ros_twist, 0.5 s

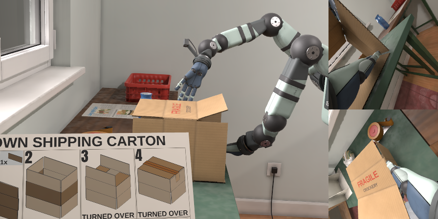R 639 7 1008, 17 98 -11, 35 -17 -92, 25, tips 47 87 63, 22 121 81, 3 129 85, -15 121 82. L 532 95 742, 21 -16 -96, -76 60 -27, 19, tips 46 -87 62, 22 -118 84, 3 -120 94, -14 -119 85. Base. Camera 866 1610 1274, -9 -97 -22, -100 8 4

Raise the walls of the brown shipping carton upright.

right_twist: {linear: {x: -0.009, y: -0.040, z: -0.015}, angular: {x: -0.01, y: 0.01, z: -0.02}}
right_gripper: {position: 0.025}
right_thumb: {thumb_x: 0.000, thumb_y: 0.000, thumb_z: 0.000}
right_index: {index_x: 0.000, index_y: 0.000, index_z: 0.000}
right_middle: {middle_x: 0.000, middle_y: 0.001, middle_z: 0.001}
right_ring: {ring_x: 0.000, ring_y: 0.000, ring_z: 0.000}
left_twist: {linear: {x: -0.152, y: 0.113, z: 0.048}, angular: {x: -0.01, y: 0.00, z: 0.02}}
left_gripper: {position: 0.024}
left_thumb: {thumb_x: 0.000, thumb_y: 0.000, thumb_z: 0.000}
left_index: {index_x: 0.000, index_y: -0.002, index_z: -0.003}
left_middle: {middle_x: 0.002, middle_y: -0.021, middle_z: -0.019}
left_ring: {ring_x: 0.000, ring_y: 0.000, ring_z: 0.000}
cmd_vel: {linear: {x: 0.000, y: 0.000}, angular: {z: 0.000}}
